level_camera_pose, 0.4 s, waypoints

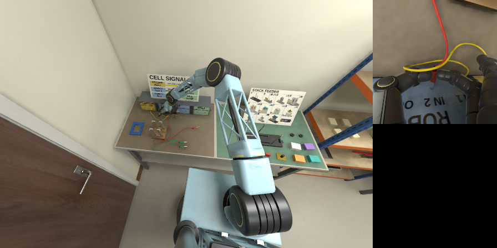R -150 967 742, -21 97 14, -98 -21 0, 5, tips 0 -17 157, 30 94 176, 0 12 159, -30 94 176. Camera 1008, 0 84 55, 100 0 0
R463742436479597514402479500005t500500500i500500500m500500500r500500500

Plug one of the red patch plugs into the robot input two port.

R463742440479597514402479498000t500518489i500501500m500472481r500501500
